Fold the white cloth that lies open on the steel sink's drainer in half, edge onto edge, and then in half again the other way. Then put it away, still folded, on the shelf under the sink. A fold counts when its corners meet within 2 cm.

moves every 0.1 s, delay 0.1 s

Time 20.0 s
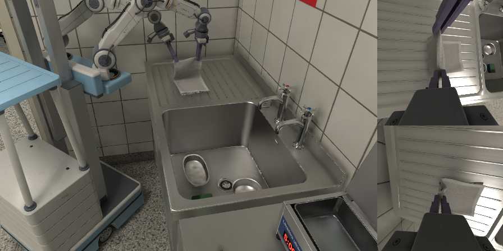C536 R513669634491597521524522406006e452584602 L485668627542590488524476406007e388595637

R512527456514500506500 L511528456495501501500
R509529464512500505500 L509528464
R507525473509500503500 L507525473497500501500
R504517484506500502500 L504516484
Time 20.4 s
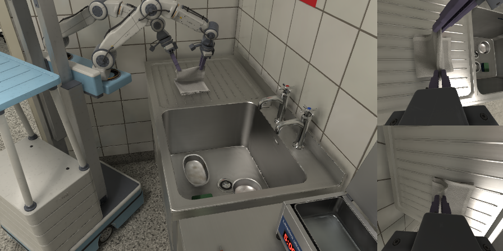C536 R517676618483591537523540411006e460590592 L489676611540590482523471407007e392602632

L502509492
hold
L500501499
hold
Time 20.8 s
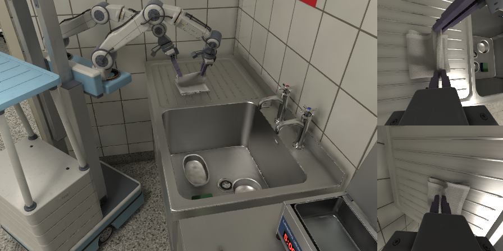C536 R518680614482589542522545414006e463593588 L490680607540590481524470408007e394606630

hold
R504505493 L503506496
R508511486 L507512491
R513521478 L511521485
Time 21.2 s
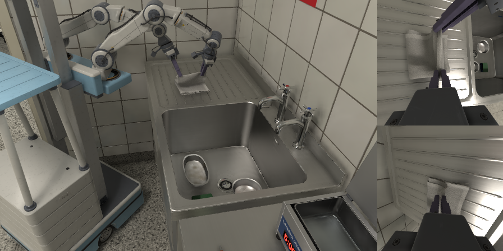C536 R519681613482589542522545413006e463594588 L491681606540590481524470408007e394606630

R514528475 L513527481
R512530477 L511530482
R508528482 L508528484
R505523488 L505523489
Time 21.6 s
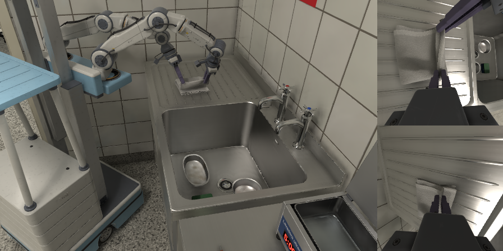C536 R523689606481589542522545414006e468600584 L494689601540590481524470408007e398615627

R502518493 L502518494
R501512496 L501512497
hold
hold
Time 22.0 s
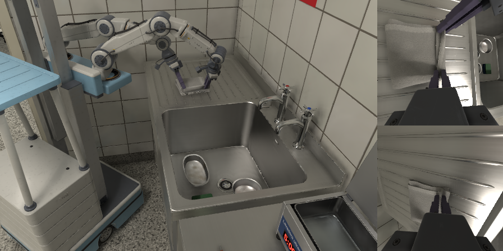C536 R524694603482589542522545414006e470604583 L495694599540590481524470408007e400620625

hold
hold
R500499500500500500523 L500500500500500500521
R500497500 L500497499
R501491498 L500491497
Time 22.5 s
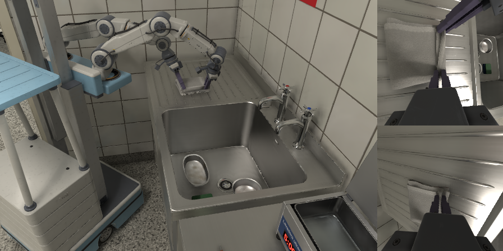C536 R524695603482589542522545414017e471604582 L495695598540590481524470408018e400621625

R501483497500500500509 L501482497500500500509
R501471495499500500500 L501474502502500499500
R501461495498500499509 L501468512504500497510
R501452496496500499500 L500466527507499495500
